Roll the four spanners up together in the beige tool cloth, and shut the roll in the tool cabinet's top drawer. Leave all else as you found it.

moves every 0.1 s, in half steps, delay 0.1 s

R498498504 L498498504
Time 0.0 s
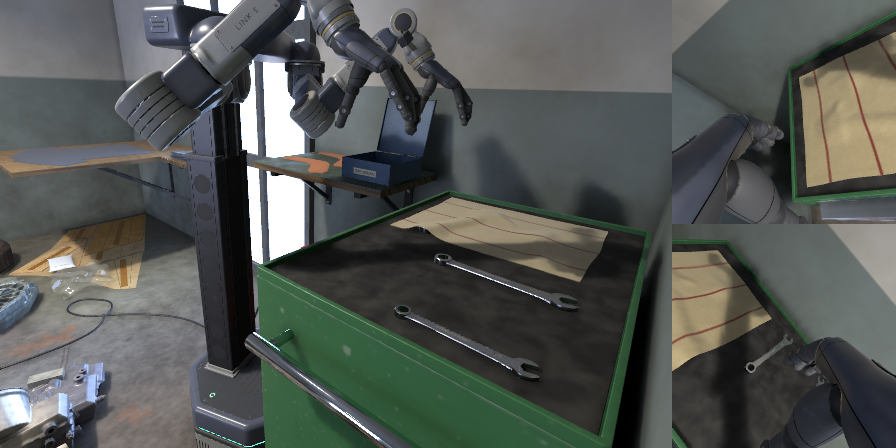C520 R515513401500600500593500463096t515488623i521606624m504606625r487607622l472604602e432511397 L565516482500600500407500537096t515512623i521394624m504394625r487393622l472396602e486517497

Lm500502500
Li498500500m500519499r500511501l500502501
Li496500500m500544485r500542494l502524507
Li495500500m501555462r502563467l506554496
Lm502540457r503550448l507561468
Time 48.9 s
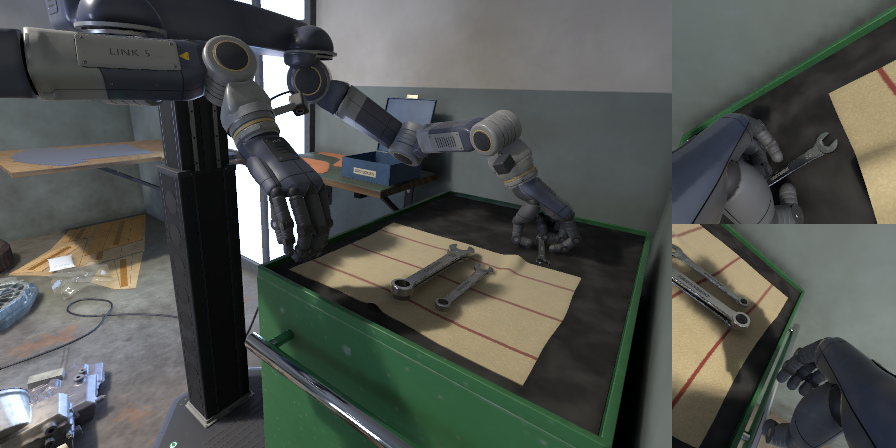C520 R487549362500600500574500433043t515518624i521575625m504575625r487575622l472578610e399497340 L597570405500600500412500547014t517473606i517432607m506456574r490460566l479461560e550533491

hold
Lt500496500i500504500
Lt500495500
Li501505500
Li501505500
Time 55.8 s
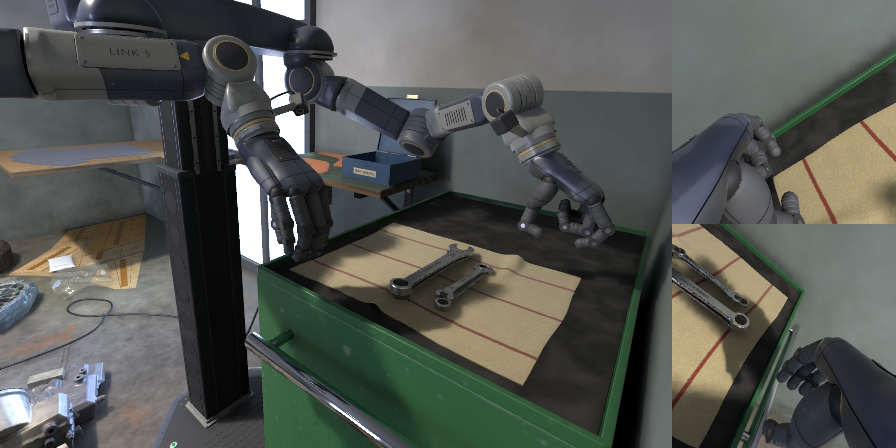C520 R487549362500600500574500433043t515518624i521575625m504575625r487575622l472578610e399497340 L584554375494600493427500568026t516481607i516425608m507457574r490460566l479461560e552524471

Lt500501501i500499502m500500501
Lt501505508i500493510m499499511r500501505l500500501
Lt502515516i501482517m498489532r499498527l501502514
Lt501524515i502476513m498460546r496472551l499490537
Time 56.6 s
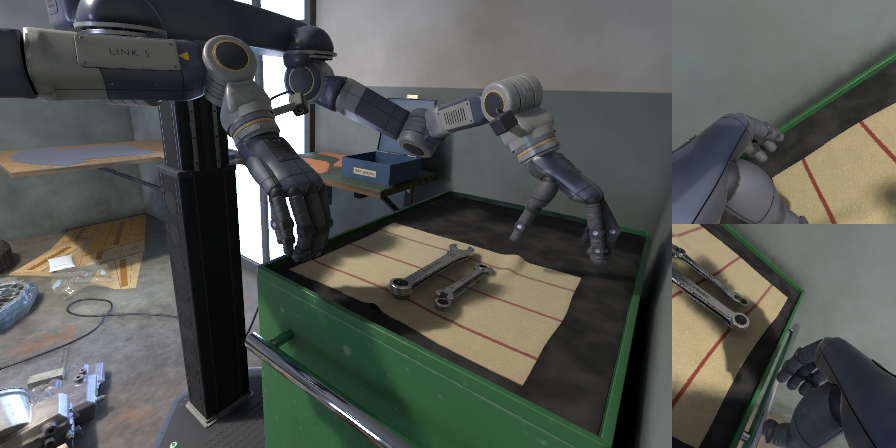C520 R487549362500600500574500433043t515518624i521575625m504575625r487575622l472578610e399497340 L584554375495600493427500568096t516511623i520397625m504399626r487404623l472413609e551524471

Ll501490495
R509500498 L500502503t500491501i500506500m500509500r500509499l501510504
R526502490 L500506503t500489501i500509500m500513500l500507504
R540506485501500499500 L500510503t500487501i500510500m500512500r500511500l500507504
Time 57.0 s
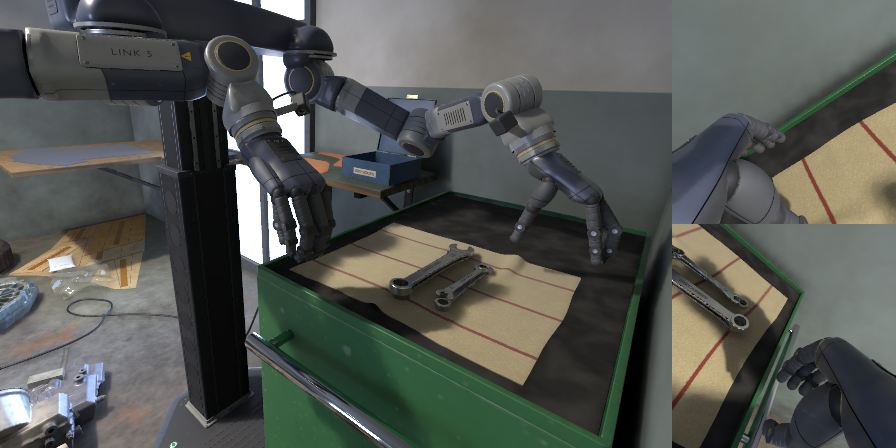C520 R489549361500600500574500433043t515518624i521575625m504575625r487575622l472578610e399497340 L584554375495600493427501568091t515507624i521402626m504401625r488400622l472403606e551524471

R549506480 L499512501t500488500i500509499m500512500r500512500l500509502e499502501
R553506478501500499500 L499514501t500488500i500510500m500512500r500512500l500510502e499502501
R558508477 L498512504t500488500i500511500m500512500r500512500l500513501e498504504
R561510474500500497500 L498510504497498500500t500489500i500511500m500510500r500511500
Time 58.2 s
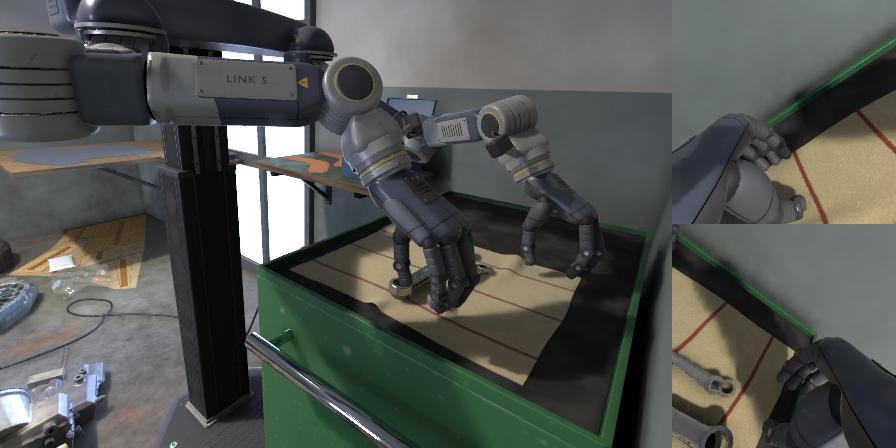C520 R529555344504600504574500433043t515518624i521575625m504575625r487575622l472578610e429502340 L584562375495600493426501567041t515481624i521426625m504424625r488424622l473422609e550527473

R559508473e549508515 L499508501i500498500
R556508476e552506518 L499506501
R556510479500500497500 L497504503t500502500
R543514482 L497504503
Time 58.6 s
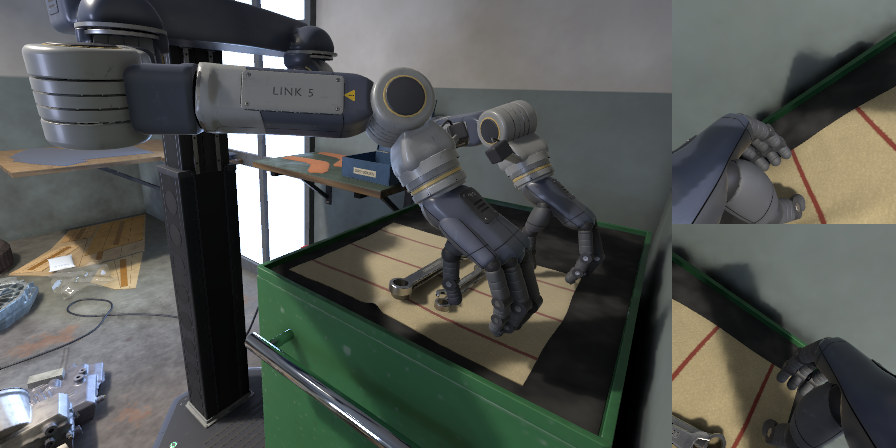C520 R543557338505600505574500433043t515518624i521575625m504575625r488575622l472578610e440504344 L584563375495600493426501568041t515481624i521425625m504425625r488424622l473422609e550528473

R520522492 L499506501
R504526499 L499504501
R499526499 L496504501
R497522500 L497504503
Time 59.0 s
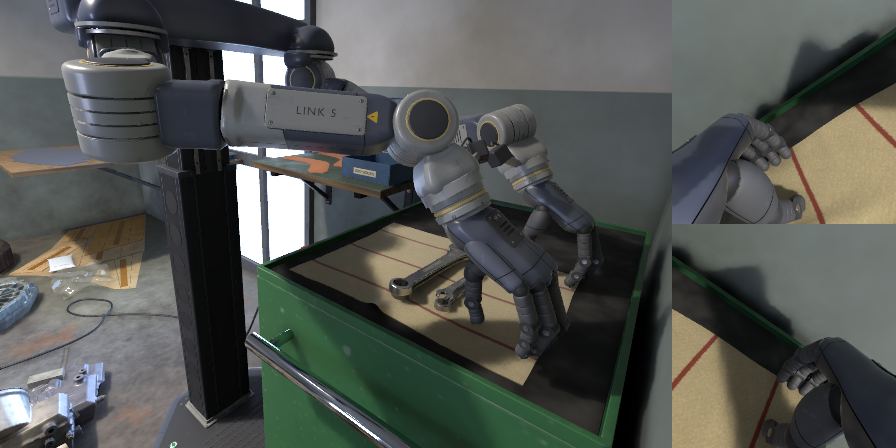C520 R548562336506600505574499433043t515518624i521576625m504575625r488575622l472578610e445507347 L584565375495600493426501568041t515481624i521425625m504425625r488424622l473422609e550529473

R499518501 L499504501
R497512503t500503500i500499500m500499500r500497500l500497500 L497504503t501497500i500502500r500506500l500506500
R494506505t501509499i500496499m500498500r500494500l500494500 L496504504t501489499i500505499m500502500
R493506507t500505500i500495500m500496500l500496500 L494504505t501483497i500509499m500504500
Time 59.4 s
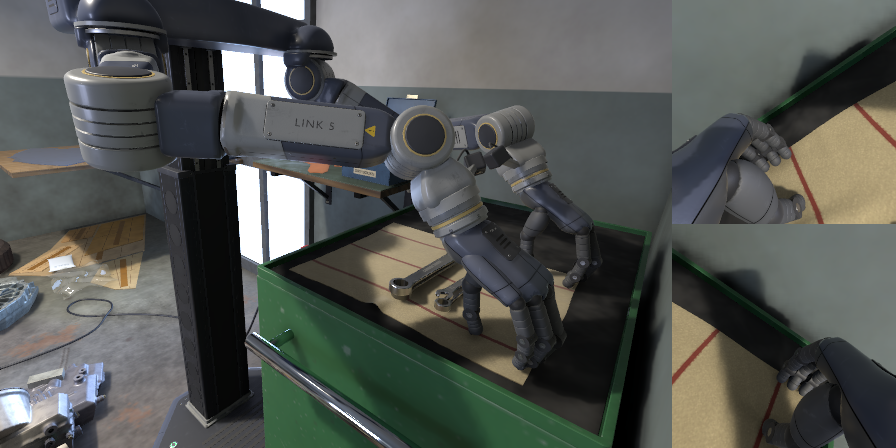C520 R548565336506600505574498433041t515519624i521575625m504575625r488574622l472576610e445509347 L584565375495600492426501568040t515480624i521426625m504425625r488427622l472425609e550529473

R493506507t500503500i500496500l500497500 L494504505t501482496i500509498m500506499r500502500l500503500
R491506505503502500500t500502501i500497501m500496501r500496500l500496500 L494504505t501487496i500508498m500506499r500503500l500504500
R491506505t500502501i500496500m500496501r500497500 L493504507t501492498i500506499m500506500r500505500l500505500
R491506508501500501500t500502501i500495500r500495500l500495500e499494499 L493502507t499509504i500497502m500500502r500503500l500503500
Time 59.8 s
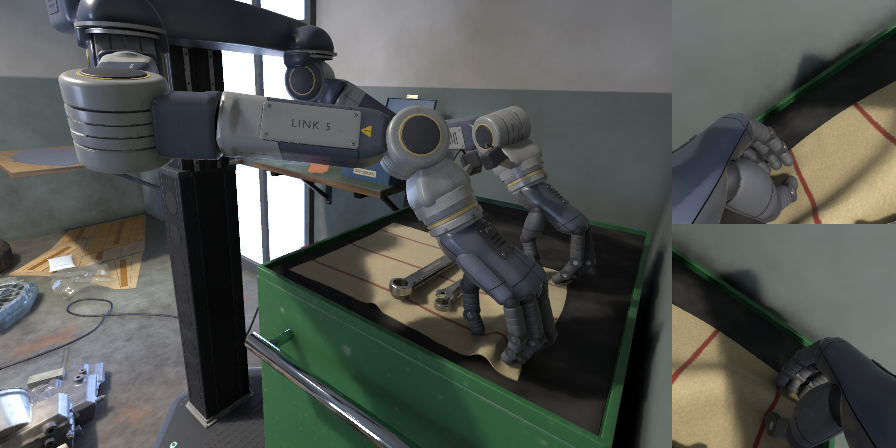C520 R547565336507600505574498432029t515526624i521570626m504570625r488568622l472571610e444509346 L583566376495600492426501568012t516461620i521437623m504432624r488432622l472430609e549530474

R491506508t500504500i500494500m500496501l500496500e499494499 L493502507t499510505i500498503m500502502r500503500l500503500
R491506508t500504500i500495500m500496500r500495500l500494500e497502500 L493502507t499506503i500500501m500503501r500505500l500505500
R491506508t500504500i500495500m500496500 L493504507i500504500
R493506507t499503500i500494500m500496501r500494500l501494500 L493504507t500496500i500506500m500504500r500505500l500506500
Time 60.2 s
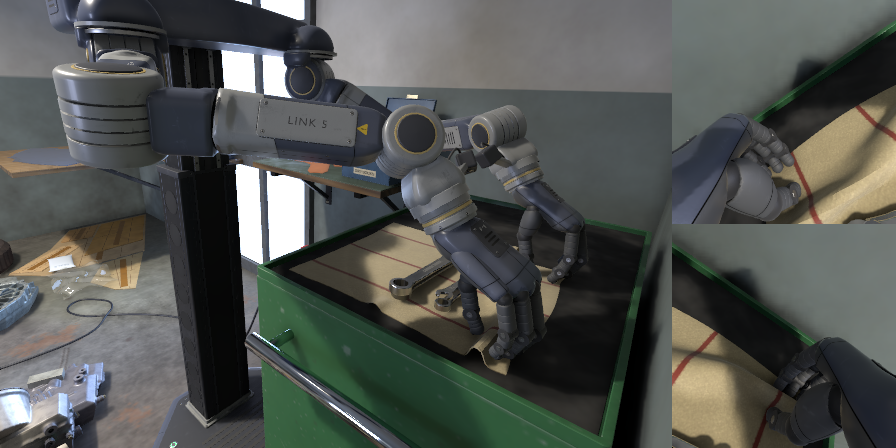C520 R545565338507600505574499433017t516532624i521563626m504564625r488563622l472564610e443508346 L582565377495600492426502568017t515468624i521436625m504435625r488437622l472435609e549530475

R493506507t500503500m500496501 L493504507m500504500r500504500
R490506507t500503501i500494500m500496501r500494500l500494500 L494504508i500505500m500504501r500505500l500506500
R490506507t500503501i500494500m500496501r500494500l500494500 L494504508t500497501i500506500m500504501r500505500l501506500
R491506505t500504500i500494500m500496501r500494500l500494500 L494504505i500506500m500504501r500505500l501506500
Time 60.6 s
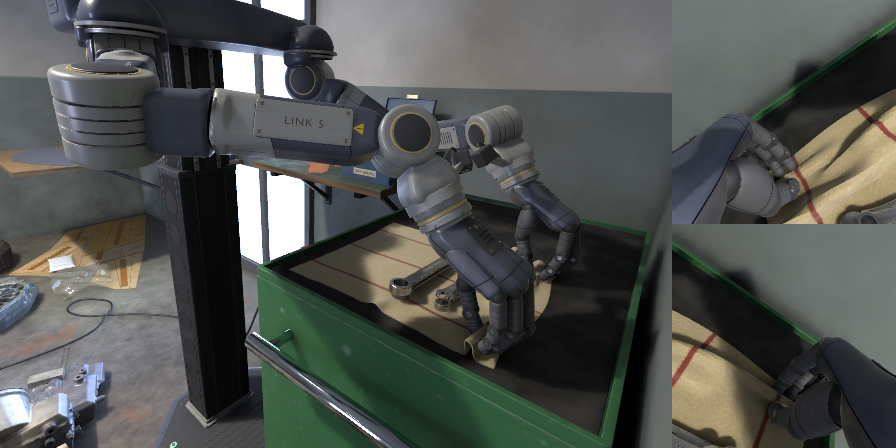C520 R544565339507600505574499433006t516537624i521556626m504558625r487556622l472558610e442509346 L581565378495600492426502568007t515464624i521442626m504441625r488443622l472442610e549531476

Rt499505500i500493500m500496501r500494499l500494499 Lt500496500i500506499m500504500r500505500l500506500
Rt499505500i500493499m500496501r500494499l500494499 Lt500495500i500507499m500504500r500505500l500506500
Rt499506500i500493498m500496500 Lt500494500m500504500r500505500
R496502504t499504499i499495498m500495500 L497500503t500493500i500506499m500504501r500505500
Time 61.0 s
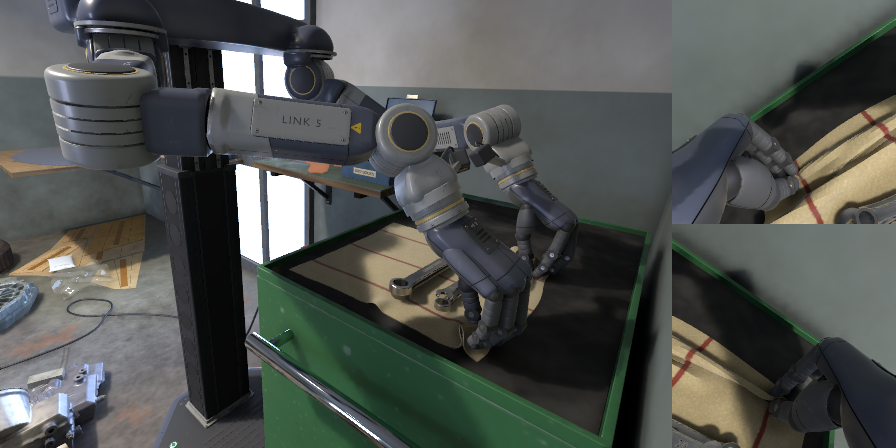C520 R544565339507600505574499433000t515539625i522553627m504552625r487549621l472550609e442509345 L580565379495600492426501567000t515461625i521447626m504446625r488449622l472450610e549531477

R493490507t500502499m500495500 L494488505t500496499m500504500
R490480507t500504499m500497500 L494478508t500498499m500505500
R490472507t501514496i500493498m500499499 L492472510t500491498m500501499
R491476508t502522492i499490496m500498497 L491476508t502482495i499506498m500502498
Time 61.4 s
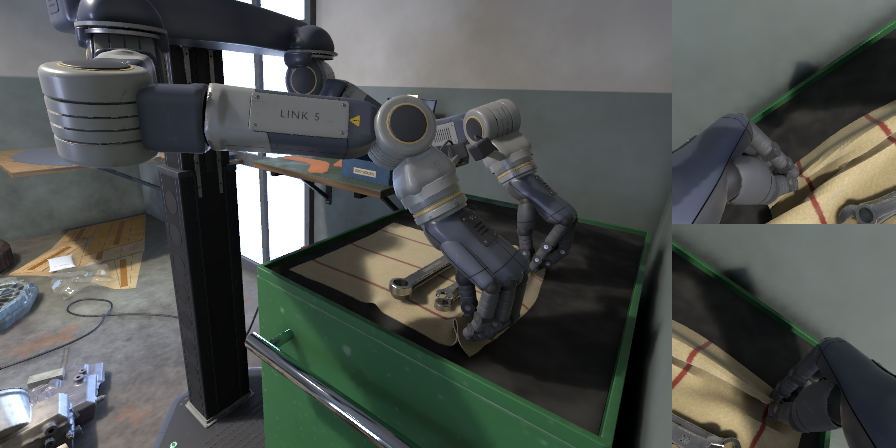C520 R543563340506600506574499433000t515537626i521550625m504549626r487547621l472549609e441508345 L580562379495600493426501567000t514460626i521451625m504450626r488453622l472451610e550531477

Rt502526490i499487495m500496497 L494488505t503475491i499510496m500503497
R499496501 Lt503475490i498511495m500506497
Lt504477491
hold
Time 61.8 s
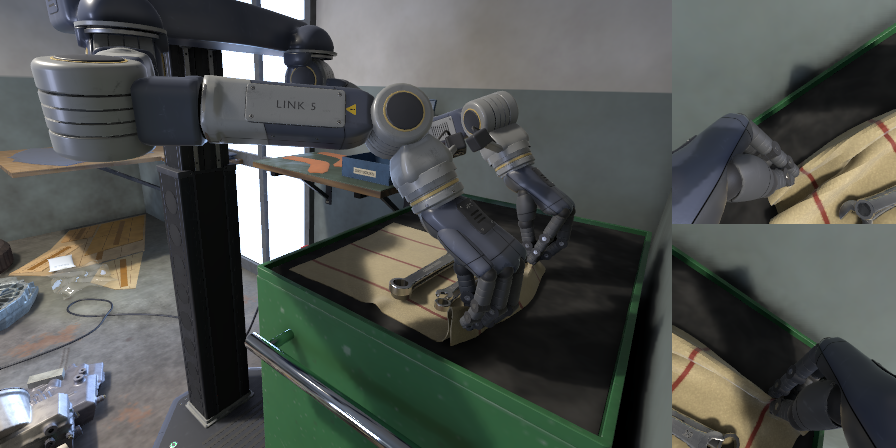C520 R542560340506600506574499432000t515540625i524551626m504550625r487547621l472549609e440507344 L579560380495600493426501567000t512453624i521449626m504449625r488453622l472451610e550530478

Ri496487495
hold
Lt505481493m501505498r500499500
L500498500t504493497i501505498m500498499r499493500l499495500
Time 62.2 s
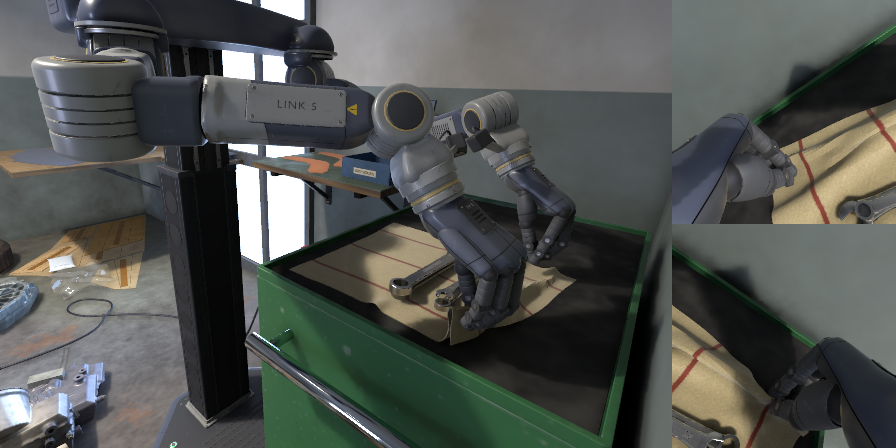C520 R542560340506600506574499433000t514540625i523551626m504550625r487547621l472549609e440506344 L579560380495600493426501567000t512454624i519448626m503449625r488453622l472451610e550530478

L501498499t503510500i501491500m500492500r500487501l498483501
L500500497t503518500i501484500m500487500r499477502l499481501
L500500497t503516500i500486500m500491500r500484500l500488500
Lt500514500i501491500m501491500r500492498l501495499
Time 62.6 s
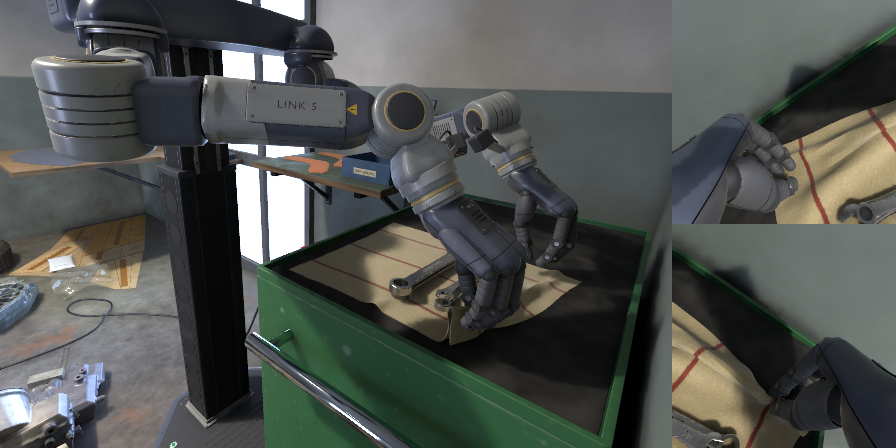C520 R542560340506600506574499433000t514540625i523551626m504550625r487547621l472549609e440506344 L579560380495600493426501567012t515465625i521437626m503439625r487435623l471434611e550530477

L501498499t500507500l501496499
L501500499
L501500499r500499500
L501500499m500499500
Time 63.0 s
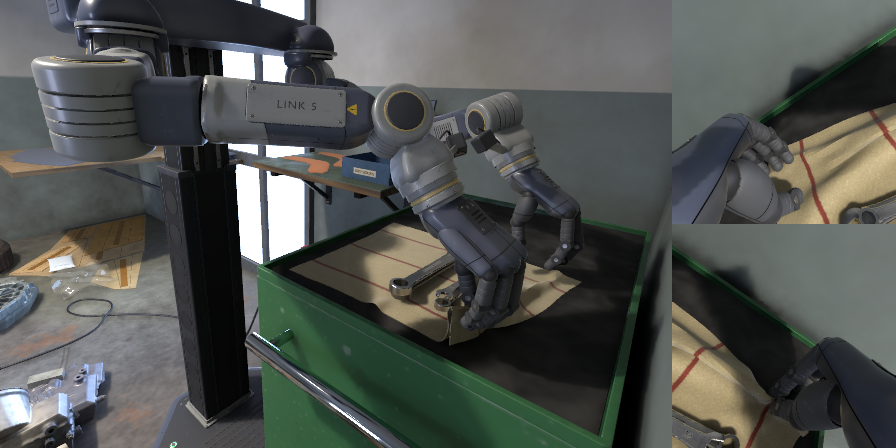C520 R542560340506600506574499433000t514540625i523551626m504550625r487547621l472549609e440506344 L580561379495600493426501568027t515474624i521432626m504432625r487432621l472429610e550530476

L500502500
L499510501
L499520501e500502500
L499524501
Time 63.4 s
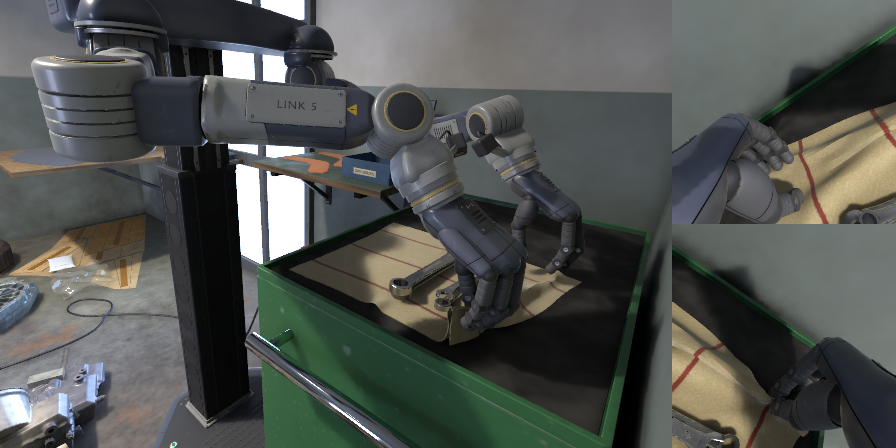C520 R542560340506600506574499433000t514540625i523551626m504550625r487547621l472549609e440506344 L580562379495600493426501568028t515475624i521432626m504432625r487431621l472429609e550530476

L499518501
L497510503
L497504503
Lt500499500i500502500r500505500l501505500
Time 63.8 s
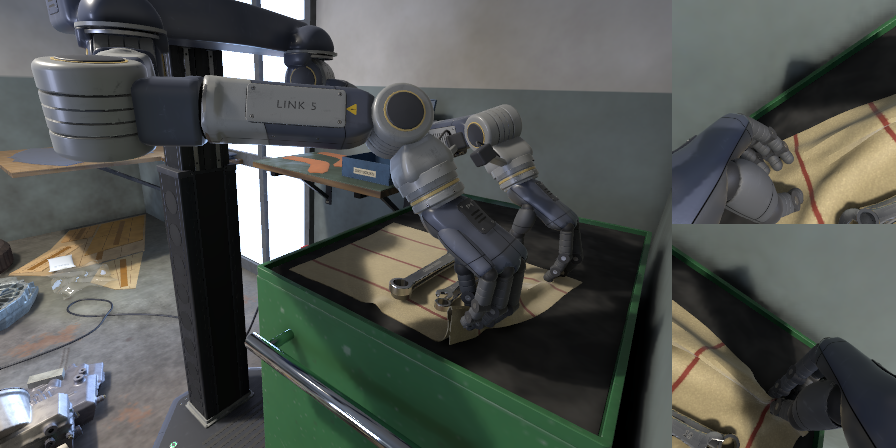C520 R542560340506600506574499433000t514540625i523551626m504550625r487547621l472549609e440507344 L580565379495600492426501567028t515474624i521432626m504432625r487431621l472429609e550531477

Lt500492499i499506499m500502500r500507500l501507500
Lt501485496i499509498m500504499
L499504501t501483495i499509497m500505499r500504500
Lt501487496i500507498m500505499r500503500l500502500
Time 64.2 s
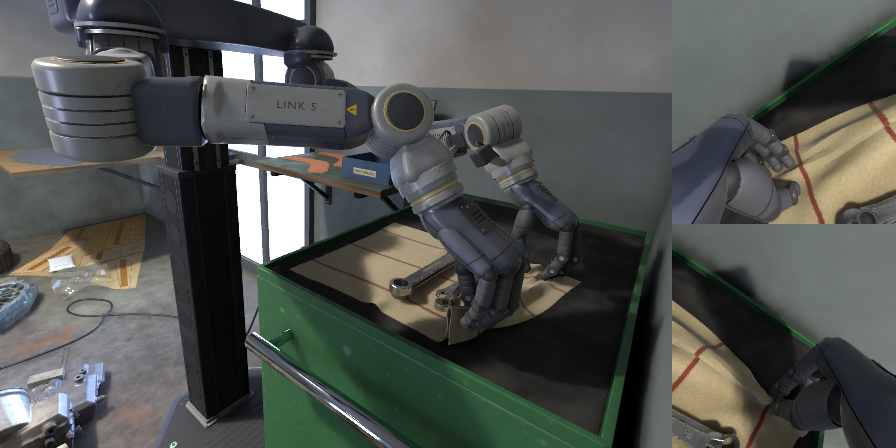C520 R542560340506600506574499433000t514540625i523551626m504550625r487547621l472549609e440507344 L581566379495600492426501567012t516464622i521439624m504435624r487438621l473436610e550531477

L497502500l500502500
Lt500496499i500503499m500502500r500502500l500503500
L499500501t500497499i500503499m500502500r500502500l500503500
Lt500496499i500504499m500502500
L499500501r500502500
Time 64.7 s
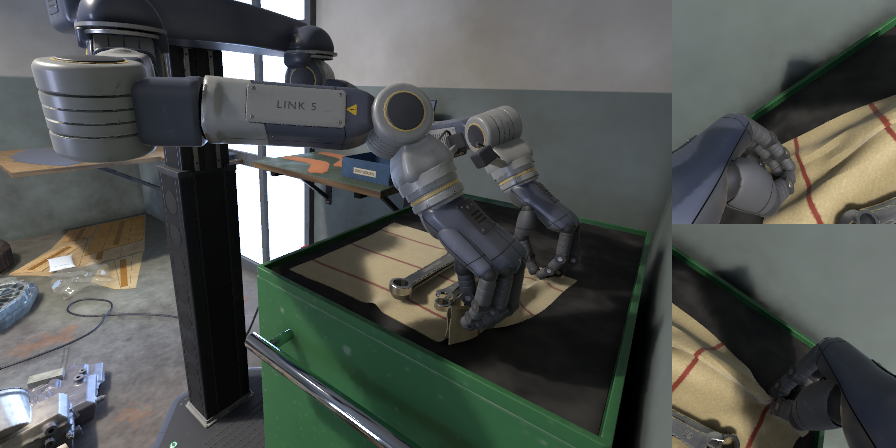C520 R542560340506600506574499433000t514540625i523551626m504550625r487547621l472549609e440507344 L581566378495600493426501567000t516455620i521444623m504440623r487441621l473439610e549531477

Li500504499m500501500l500502500
L499500501t501496499i500505499m500502501r500502501
hold
Lt501495498l500501500
Lt501494498i499506498m500502500r500502500l500502500
hold
Lt501494498
Lt501493498i500507498m500501500r500501500l500501500
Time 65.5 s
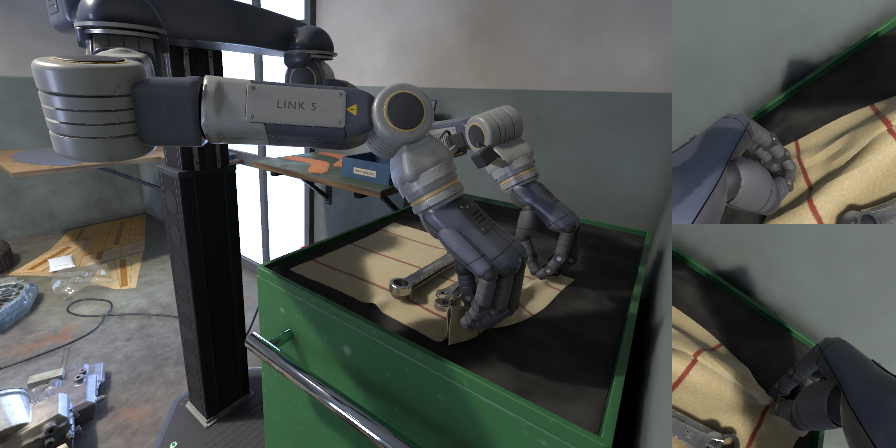C520 R542560340506600506574499433000t514540625i523551626m504550625r487547621l472549609e440507344 L581566378495600493426501568000t516454620i521445624m504444623r487446621l472443610e550531476

Lt499506504i500501501m500501502r500505500l500506500
Lt499506504i500501501
Lt500503503i500502501m500502502r500505500l500506500
Lt500498501i500504500m500503501
L499500501t500496500i500505500m500504501
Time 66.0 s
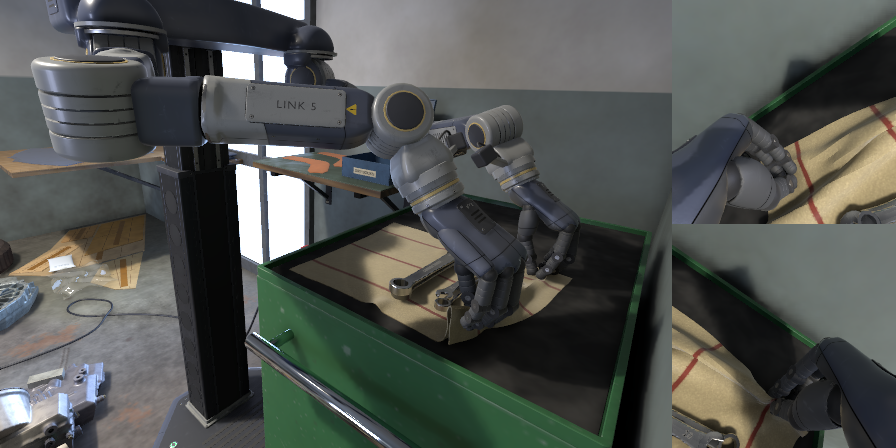C520 R542560340506600506574499433000t514540625i523551626m504550625r487547621l472549609e440507344 L581565378495600493426501568000t515458624i521446625m504447625r487451622l472449610e550531476

Lt500495500i500506499m500504500
Li500507498m500504500
Lt501492497m500501499
Lt502483494i499511496m500504498
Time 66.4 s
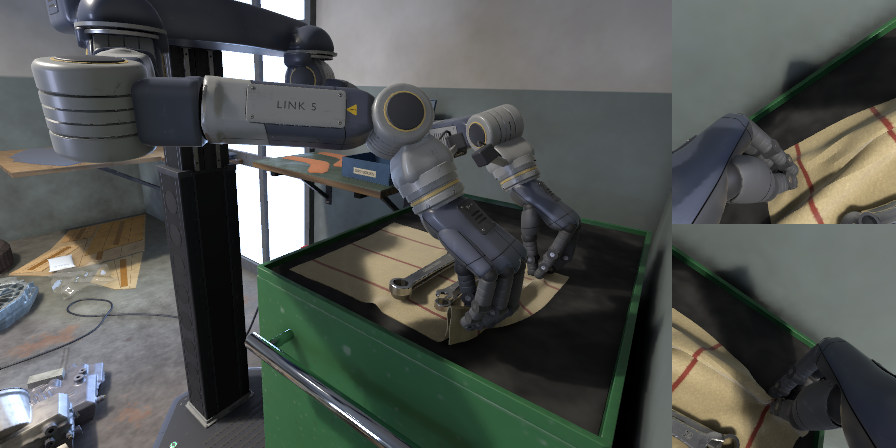C520 R542560340506600506574499433000t514540625i523551626m504550625r487547621l472549609e440507344 L581565378495600493426501568000t515458626i521448626m504451625r487453621l472451610e550531476

Lt503477491i498514494m500506497
L500502500499500499500i498514495
L506504497
L509504495
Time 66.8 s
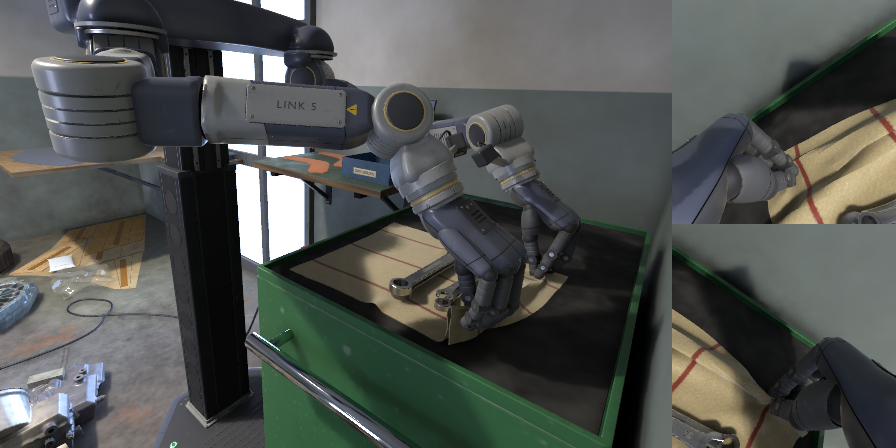C520 R542560340506600506574499433000t514540625i523551626m504550625r487547621l472549609e440507344 L581565378495600492426502568000t514455625i521449626m504452625r487453621l472451610e550531476

L512504492
L512502489
L510500491
L507494493
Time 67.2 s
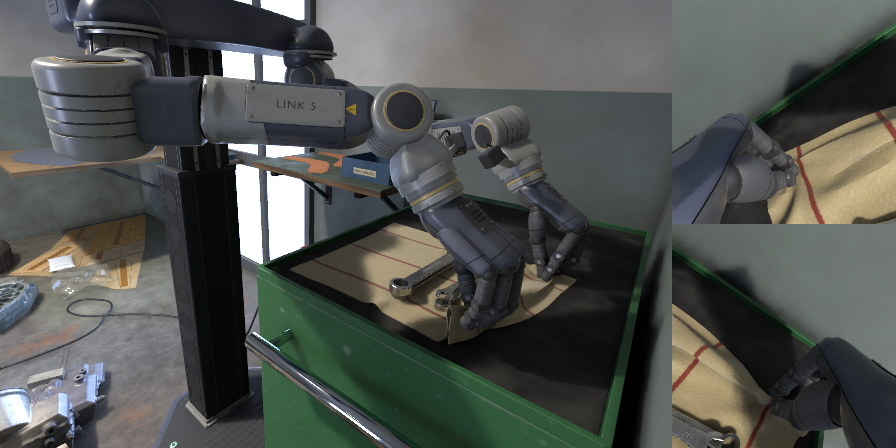C520 R542560340506600506574499433000t514540625i523551626m504550625r487547621l472549609e441507344 L583565376495600492426502568000t514455625i522449626m504452625r487453621l472451610e550530474

L506482497
L501478499499500499500t502484494i498510496m501502499r500498501l500498500
Lt501502499i499494501m499489502r500491501l498488501
Lt501519501i500481501m499478502r499475501l499476501
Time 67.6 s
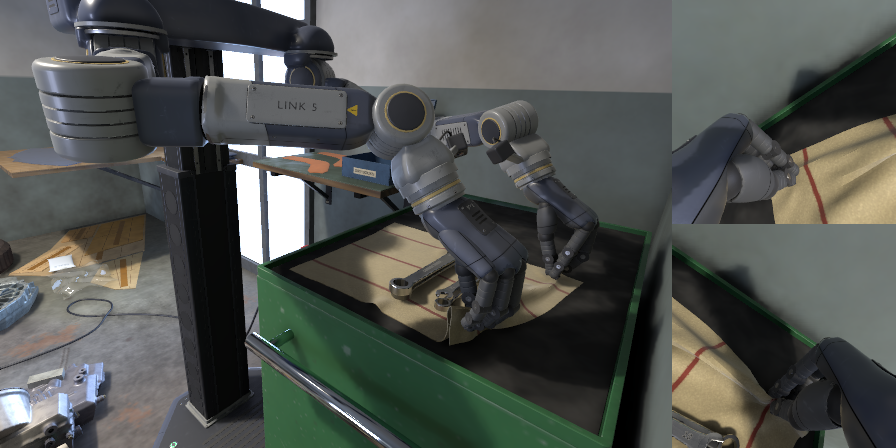C520 R542560340506600506574500433000t514540625i523551626m504550625r487547621l472549609e440507344 L585563375495600492426502568000t514454625i522448626m504452625r487452622l472451610e550528473

Lt501524500i500478499m500478500r499473500l500478500
Lt500526500i499483499m501487499r501481499l502482499
Li499490499m501490499r501491499l502492499
L497498503l501494499
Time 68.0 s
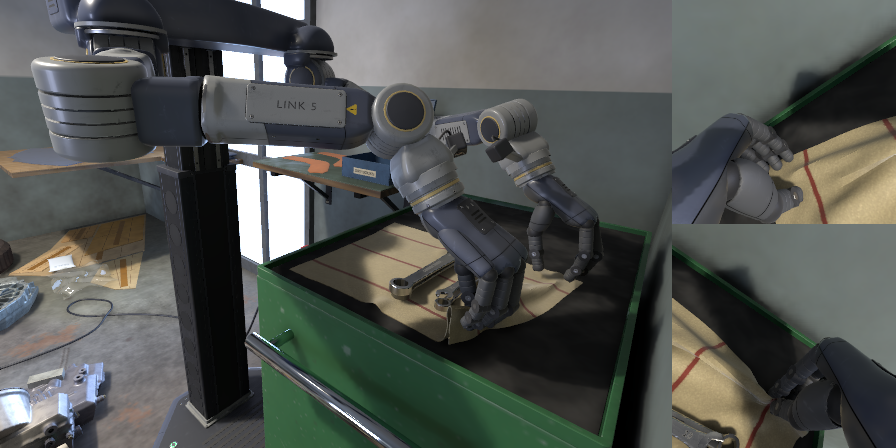C520 R542560340506600506574499433000t514540625i523551626m504550625r487547621l472549609e440507344 L585563375496600492426502568033t515476625i521427626m504429626r487425622l471426610e550528473

hold
hold
hold
hold
hold
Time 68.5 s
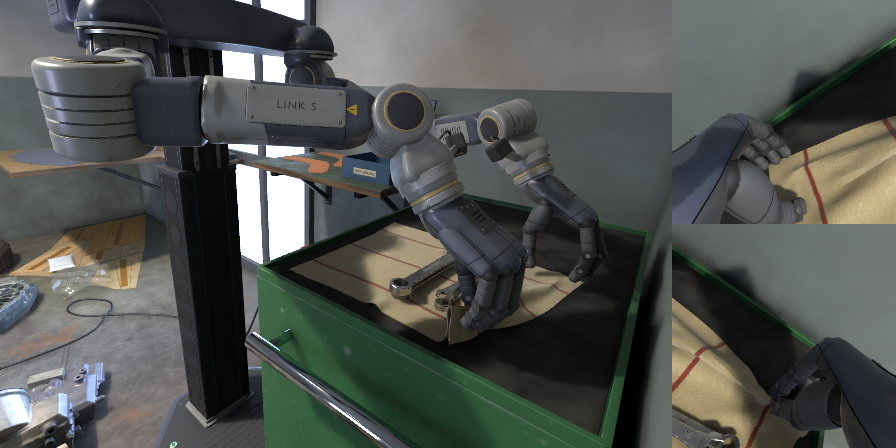C520 R542560340506600506574499433000t514540625i523551626m504550625r487547621l472549609e440507344 L585562375496600492426502568046t515484624i521423626m504423626r487422622l472420609e550528473

L491504502499498499500
L486510505
L487514504499500499500
L496514501
